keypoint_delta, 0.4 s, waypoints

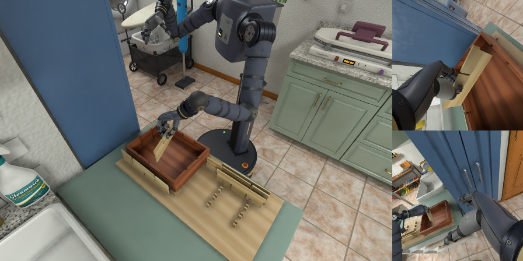R -181 404 1057, 36 53 -77, -93 13 -34, 96, tips 15 -12 123, 21 106 124, 4 106 125, -13 107 122, -28 104 102. L -115 644 618, -25 90 -37, 84 1 -55, 0, tips 17 -42 122, 21 -58 125, 3 -55 123, -10 -40 66, -21 -39 60. Base. Camera 809, 1 70 71, 100 -1 0

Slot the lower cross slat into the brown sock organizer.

R500500500 L504532491486505517489503521t502483492i500510496m501507497r500500500l500500501 B500500500
